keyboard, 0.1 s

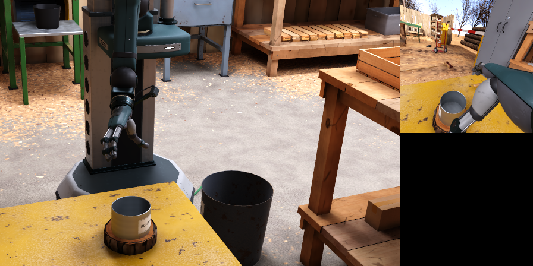R -137 661 1332, 38 83 -40, -43 -22 -88, 96, tips 15 -37 106, 21 130 107, 4 130 108. Camera 875, 2 40 91, 100 -6 0

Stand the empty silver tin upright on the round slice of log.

> w1
